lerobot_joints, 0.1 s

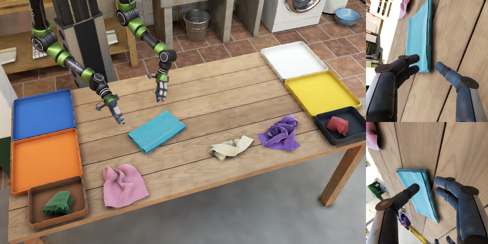R joints -23 -18 87 -103 -24 -62, 477 -123 78, 59 8 -81, -81 11 -58, 27, tips 0 -23 146, 12 21 147, -12 22 147. L joints 7 -9 86 26 -81 -37, 468 128 78, 59 -58 -56, -68 1 -73, 28, tips 0 23 145, 12 -22 147, -12 -22 147. Torso joints 802. Base. Camera 1622 -606 1393, -53 41 -74, 62 79 0
{"right_j1.pos": -22.9, "right_j2.pos": -18.0, "right_j3.pos": 86.9, "right_j4.pos": -103.2, "right_j5.pos": -23.5, "right_j6.pos": -61.7, "right_grip.pos": 22, "right_thumb_x.pos": 0.0, "right_thumb_y.pos": -22.8, "right_thumb_z.pos": 145.6, "right_index_x.pos": 11.5, "right_index_y.pos": 21.4, "right_index_z.pos": 146.6, "right_middle_x.pos": -11.5, "right_middle_y.pos": 22.0, "right_middle_z.pos": 146.8, "left_j1.pos": 6.7, "left_j2.pos": -8.9, "left_j3.pos": 86.1, "left_j4.pos": 26.2, "left_j5.pos": -80.6, "left_j6.pos": -36.8, "left_grip.pos": 22, "left_thumb_x.pos": 0.0, "left_thumb_y.pos": 22.8, "left_thumb_z.pos": 145.4, "left_index_x.pos": 11.5, "left_index_y.pos": -22.0, "left_index_z.pos": 146.7, "left_middle_x.pos": -11.5, "left_middle_y.pos": -21.7, "left_middle_z.pos": 146.6, "t1.pos": 802.4, "forward.pos": 0.0, "left.pos": 0.0, "turn_left.pos": 0.0}

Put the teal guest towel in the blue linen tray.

{"right_j1.pos": -24.6, "right_j2.pos": -17.6, "right_j3.pos": 87.8, "right_j4.pos": -96.8, "right_j5.pos": -25.8, "right_j6.pos": -68.2, "right_grip.pos": 38, "right_thumb_x.pos": 0.0, "right_thumb_y.pos": -33.2, "right_thumb_z.pos": 145.5, "right_index_x.pos": 11.5, "right_index_y.pos": 32.8, "right_index_z.pos": 146.5, "right_middle_x.pos": -11.5, "right_middle_y.pos": 32.4, "right_middle_z.pos": 146.8, "left_j1.pos": 6.7, "left_j2.pos": -9.5, "left_j3.pos": 88.2, "left_j4.pos": 22.4, "left_j5.pos": -77.9, "left_j6.pos": -45.3, "left_grip.pos": 39, "left_thumb_x.pos": 0.0, "left_thumb_y.pos": 33.9, "left_thumb_z.pos": 145.3, "left_index_x.pos": 11.5, "left_index_y.pos": -32.4, "left_index_z.pos": 146.7, "left_middle_x.pos": -11.5, "left_middle_y.pos": -32.2, "left_middle_z.pos": 146.5, "t1.pos": 802.4, "forward.pos": 0.1, "left.pos": 0.0, "turn_left.pos": 0.0}
